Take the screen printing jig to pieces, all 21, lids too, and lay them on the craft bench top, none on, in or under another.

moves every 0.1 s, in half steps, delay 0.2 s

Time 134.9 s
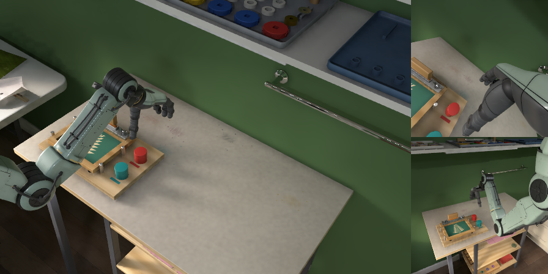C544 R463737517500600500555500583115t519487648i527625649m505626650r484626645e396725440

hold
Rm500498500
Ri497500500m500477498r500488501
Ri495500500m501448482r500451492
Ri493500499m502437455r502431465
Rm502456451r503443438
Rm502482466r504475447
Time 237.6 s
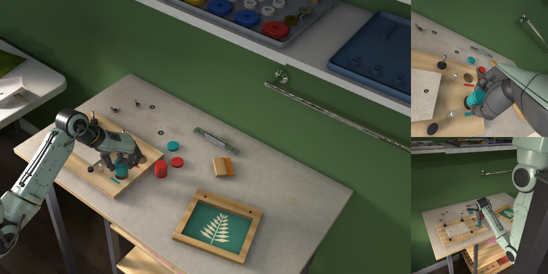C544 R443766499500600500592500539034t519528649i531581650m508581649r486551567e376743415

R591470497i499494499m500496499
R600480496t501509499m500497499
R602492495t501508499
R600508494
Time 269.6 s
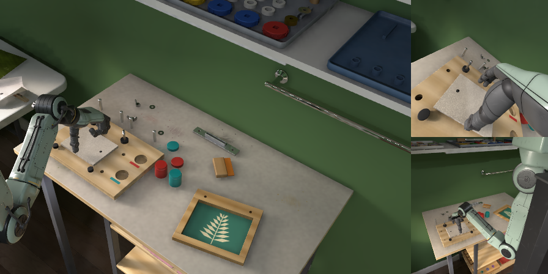C544 R412771531501600501560499580103t519495649i531617650m508617650r487548580e379743424

R499506497
hold
hold
Rt501503500i500498500m500497500
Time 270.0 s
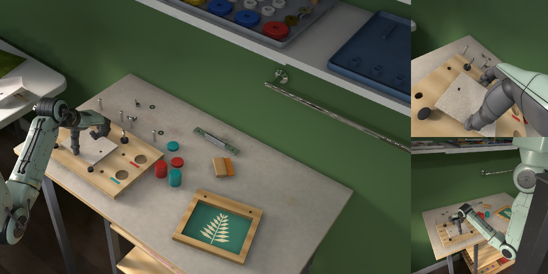C544 R412773531501600501560499580103t519495649i531617650m508617650r487548580e379743424

Rt501504500i500497500m500495500
Rt500505500i500497500
Rt500506501i500502500m500501500
Rt500507501
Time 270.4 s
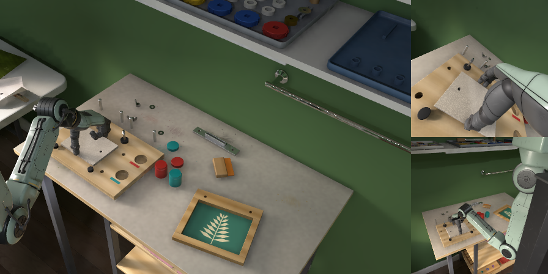C544 R412773531500600500560499580100t519496648i531616650m508615650r487548580e379743424

hold
Ri500501500
hold
Ri500501500
hold
Rt501503500i500501500
Rt501512501i500496501m500495500r500500498
Rt501523501i499490502m500489500r500500496
Rt501524501i499489501m500489500
Rm500490500r500500496
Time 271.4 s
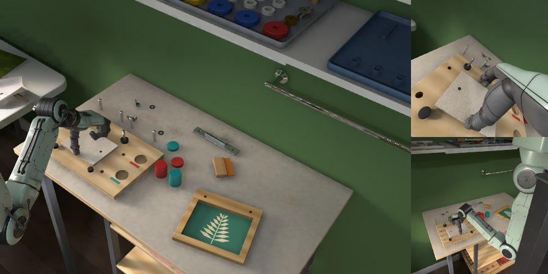C544 R412773531501600501560499580099t519499648i531619651m508615650r487548580e379743424

Rt501523500i500493500r500500497
Rt501523500i500495501m500490500r500500497
Rt501524500m500489500r500501497
Rt501525500i500496501r500501497
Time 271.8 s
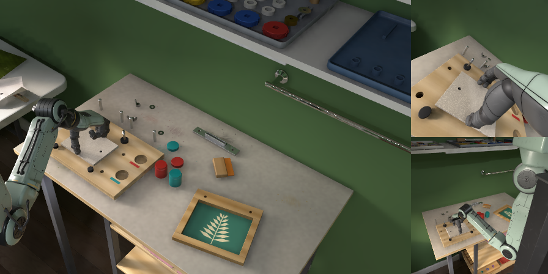C544 R411773531501600501560499580090t519503649i530610651m508613650r487549574e379743424

Rt501527499i500495500m500488499r500501497
hold
Rt502529499i500494500m500487499r500501498
hold
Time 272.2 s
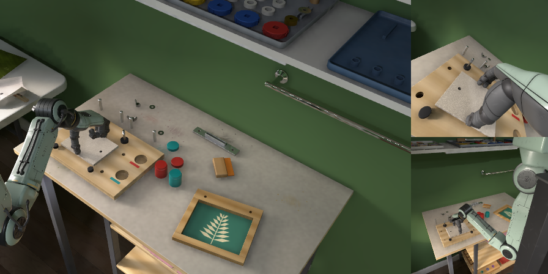C544 R411773531501600501560499580089t519503649i530609651m508613650r487550569e379743423

Rr500501498
R503506503
R501502504
R501498504
R501490504
R501482504
R501474504
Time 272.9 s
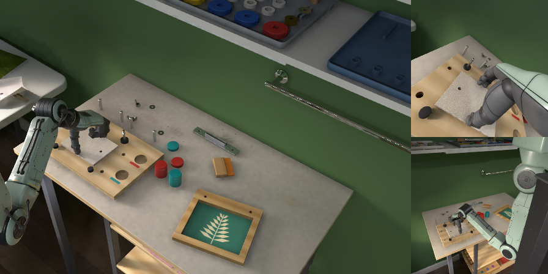C544 R411773531501600501560499580089t519503649i530609651m508613650r487551567e379743424

R501476504
hold
hold
hold
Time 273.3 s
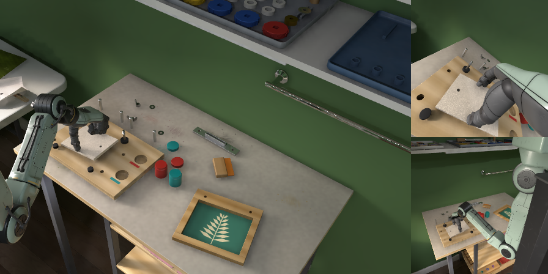C544 R411769531501600501560499580085t518505649i530603652m510615650r487551567e380743425

R519494487
R537492470
R553490452501502498500
R559492439t499522495i500489498m499481498r500501500
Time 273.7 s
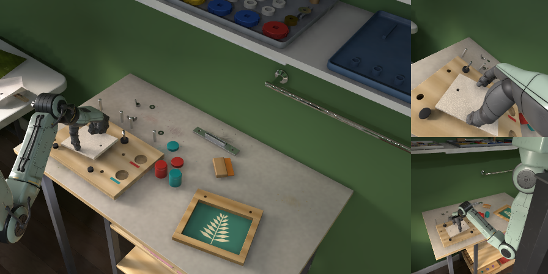C544 R412768530501600501559499581084t522506650i530603652m510617650r487551567e380743424

R560496437t500517495i500485497m499483497
R559498441t498492501i501511499m500501501r500497512
R558498443t498489503i501514500m500505502
R561496440t499492503i500508500m500502502
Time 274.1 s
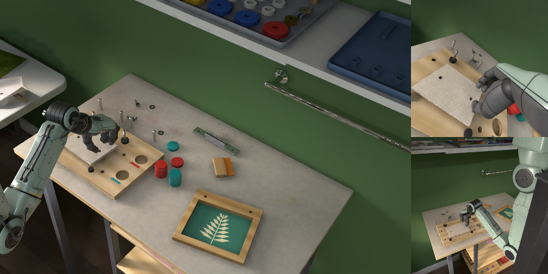C544 R425767518501600501560498580032t521540645i530592650m508590648r487552567e377743417

R564496438m500495500r500500503
R562496436t500503500i500496500m500495500
R560500437t500503500i500496500m500495500
R557504440i500496500m500495500
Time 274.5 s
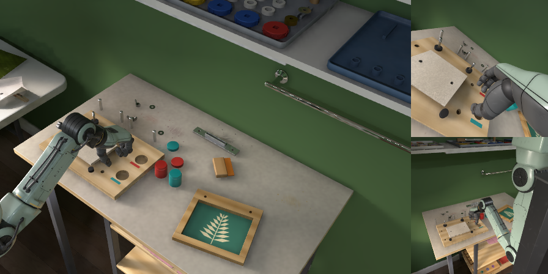C544 R438766505501600502560498580048t519531649i531604650m508592650r487548579e374743414

R556506442i500496500m500495500
R556508442t500502500i500495500m500495500
R558512443i500495500m500495500
R559518445t500502500i500495500m500495500
